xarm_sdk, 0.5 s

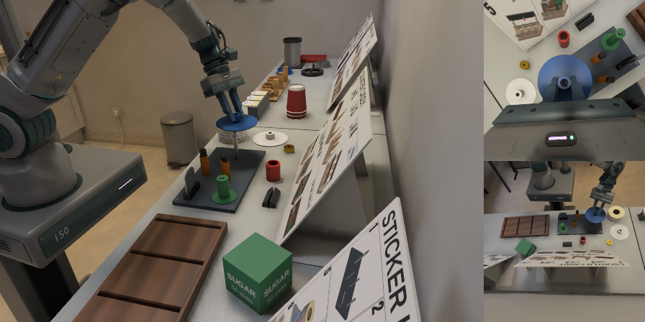R 377 378 902, 42 -19 -89, -41 -91 0, 24. Camera 745 -404 1235, -37 80 -48, 92 38 -6
arm.set_servo_cartesian([377.4, 378.1, 902.5, 179.9, -27.2, -24.2])
arm.set_gripper_position(185)

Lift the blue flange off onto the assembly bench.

arm.set_servo_cartesian([464.6, 462.4, 916.7, 180.0, -27.0, -4.6])
arm.set_gripper_position(3)
